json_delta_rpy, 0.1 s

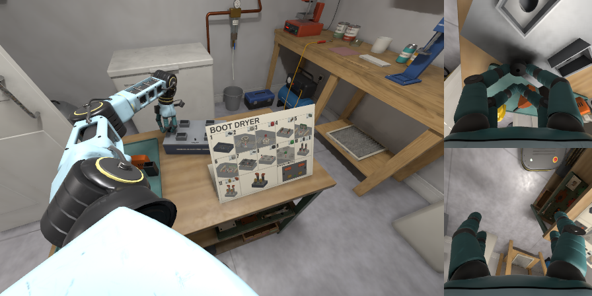R 381 -260 314, 0 0 -100, 0 100 0, 112, tips 19 -66 131, 19 66 131, -19 66 131, -19 -66 131. L 358 628 100, -26 1 -96, -7 -100 0, 21, tips 19 18 130, 19 -19 131, -19 -5 128, -19 5 129. Base. Head 42 48. Camera 110 54 603, 50 45 -74, 67 -74 0

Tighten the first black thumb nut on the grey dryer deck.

{"left": {"position": {"x": 1.5, "y": 1.3, "z": 0.0}, "rotation": {"roll": 0.3, "pitch": -0.3, "yaw": -4.2}, "grip": 0.05}}
